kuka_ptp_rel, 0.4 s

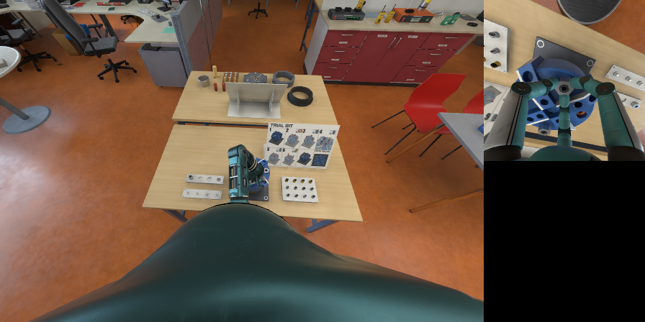R joints 4 15 89 -42 -110 -88, 444 -94 197, 0 -1 -100, 32 95 0, 22, tips 0 -20 152, 17 10 152, -16 9 152. Torso joints 843. Camera 99 -7 963, 52 -5 -85, -9 -100 0

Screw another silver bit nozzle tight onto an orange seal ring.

PTP_REL {A1 0.04, A2 0.17, A3 -0.08, A4 -0.03, A5 -0.58, A6 0.60}
GRIP(7.4)
SET_thumb({thumb_x 0.0, thumb_y -7.6, thumb_z 3.8})
SET_index({index_x 8.2, index_y 4.8, index_z 5.5})
SET_middle({middle_x -8.5, middle_y 5.0, middle_z 5.5})
